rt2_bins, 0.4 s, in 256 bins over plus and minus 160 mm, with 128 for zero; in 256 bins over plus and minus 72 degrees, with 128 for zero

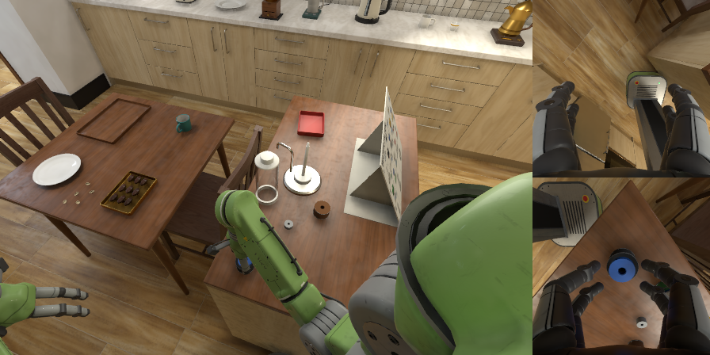R 406 -129 66, 0 0 -100, 100 2 0, 57, tips 19 -37 147, 18 36 147, -18 36 147, -18 -36 147. L 416 308 201, 0 0 -100, 0 -100 0, 126, tips 18 74 147, 18 -74 147, -18 -74 147, -18 74 147. Base. Head -28 50. Camera 101 -36 796, 57 -30 -77, -47 -88 0

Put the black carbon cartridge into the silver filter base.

0 128 136 146 109 127 128 131 128 128 128 128 128 128 128 128 128 128 128 128 128 128 128 128 128 128 0 128 128 128 128 128 128 128 128 128 128 128 128 128 128 128 128 128
